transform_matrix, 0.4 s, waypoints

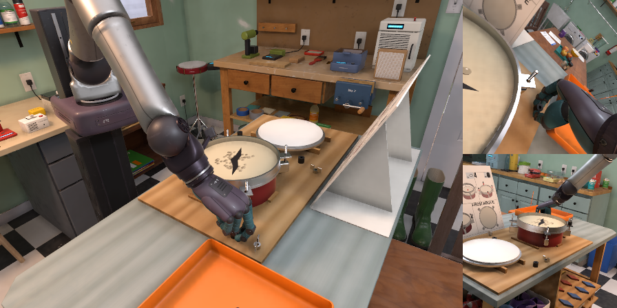R 683 -17 23, 0 0 -100, 94 35 0, 10, tips 15 35 124, 24 59 125, 6 61 125, -10 43 56, -22 42 51. Base. Camera 1024 -319 469, -64 58 -50, 69 72 -5
matrix: -0.352 0.936 0.000 0.683 0.936 0.352 0.000 -0.017 0.000 0.000 -1.000 0.023; gripper: 0.010; thumb: 0.015 0.035 0.124; index: 0.024 0.059 0.125; middle: 0.006 0.061 0.125; ring: -0.010 0.043 0.056; little: -0.022 0.042 0.051
base: 0.000 0.000 0.000

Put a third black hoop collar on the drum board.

matrix: -0.352 0.936 -0.001 0.683 0.936 0.352 -0.001 -0.017 -0.001 -0.001 -1.000 0.023; gripper: 0.031; thumb: 0.015 0.023 0.123; index: 0.024 0.071 0.125; middle: 0.006 0.072 0.125; ring: -0.010 0.042 0.058; little: -0.022 0.041 0.052
base: 0.000 0.001 0.000
